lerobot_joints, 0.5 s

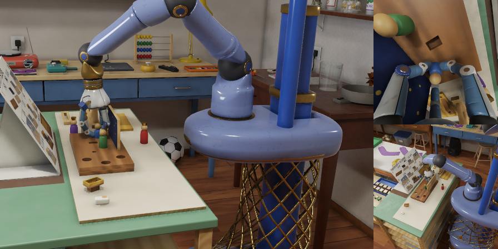R joints -34 49 -53 104 45 57 20, 502 -38 48, -8 0 -100, 50 -87 -4, 20, tips 0 -17 146, 14 9 145, -17 8 146. Torso joints 508. Base. Camera 696 1396 521, -31 -90 -29, -95 31 4
{"j1.pos": -33.6, "j2.pos": 49.1, "j3.pos": -53.2, "j4.pos": 103.8, "j5.pos": 45.4, "j6.pos": 56.8, "j7.pos": 20.1, "grip.pos": 14, "thumb_x.pos": 0.0, "thumb_y.pos": -17.2, "thumb_z.pos": 145.8, "index_x.pos": 14.4, "index_y.pos": 9.1, "index_z.pos": 144.6, "middle_x.pos": -17.4, "middle_y.pos": 7.9, "middle_z.pos": 145.6, "t1.pos": 508.1, "forward.pos": 0.0, "left.pos": 0.0, "turn_left.pos": 0.0}

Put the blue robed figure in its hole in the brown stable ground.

{"j1.pos": -33.6, "j2.pos": 49.0, "j3.pos": -53.2, "j4.pos": 103.8, "j5.pos": 45.3, "j6.pos": 56.8, "j7.pos": 20.1, "grip.pos": 17, "thumb_x.pos": 0.0, "thumb_y.pos": -20.1, "thumb_z.pos": 145.9, "index_x.pos": 16.6, "index_y.pos": 10.4, "index_z.pos": 144.7, "middle_x.pos": -19.8, "middle_y.pos": 9.4, "middle_z.pos": 145.6, "t1.pos": 507.7, "forward.pos": 0.1, "left.pos": 0.0, "turn_left.pos": 0.0}
